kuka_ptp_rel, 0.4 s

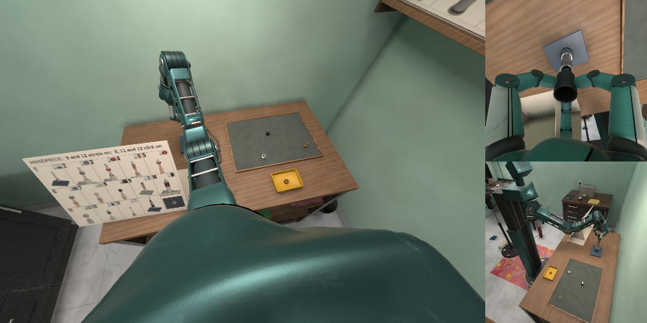R joints 2 57 75 21 -96 157, 669 25 1012, 0 1 -100, -86 -51 -1, 28, tips 0 -24 136, 19 11 136, -18 11 136. Torso joints 614. Base. Camera 98 -24 1493, 48 -19 -86, -36 -93 0

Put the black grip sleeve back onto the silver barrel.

PTP_REL {A1 -0.03, A2 -2.83, A3 0.06, A4 -0.09, A5 2.60, A6 -1.01}
GRIP(13.2)
SET_middle({middle_x -0.1, middle_y -0.9, middle_z -0.3})
